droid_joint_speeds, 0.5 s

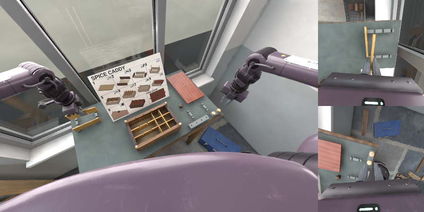R joints 103 74 -122 95 -71 2 -20, 434 -440 151, 0 0 -100, -77 -64 0, 17. L joints 98 59 -119 91 -68 3 45, 489 360 143, 1 0 -100, 97 22 1, 5. Torso joints 836. Base. Camera 123 -10 712, 52 -8 -85, -15 -99 0

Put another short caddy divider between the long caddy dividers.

[0.01, 0.00, 0.00, 0.00, -0.01, 0.00, 0.00, 0.84, 0.09, -0.30, 0.03, 0.52, -0.04, -0.08, -0.19, 1.00, -0.003, 0.000, 0.000, 0.000]
